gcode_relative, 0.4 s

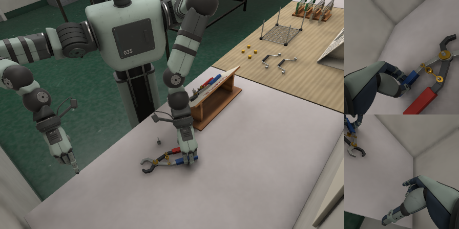R 438 -327 111, 0 -1 -100, 99 11 0, 61, tips 13 -11 103, 13 89 104, 5 37 63, -8 34 56. L 528 3 19, 1 -1 -100, -99 16 -1, 10, tips 12 -28 104, 18 -50 105, 3 -50 105, -8 -37 47. Base. Camera 966 -157 675, -69 21 -69, 39 92 -11

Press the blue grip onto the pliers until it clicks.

T1 G91 G1 X0.0 Y0.0 Z0.0 A0.0 B0.0 C0.0 S61.3
T2 G91 G1 X-0.5 Y0.1 Z-1.1 A0.0 B0.0 C0.0 S12.1
T2 M100 (thumb) -4.1 30.2 14.0
T2 M100 (index) 3.7 -18.5 7.6
T2 M100 (middle) -0.9 -14.2 6.8
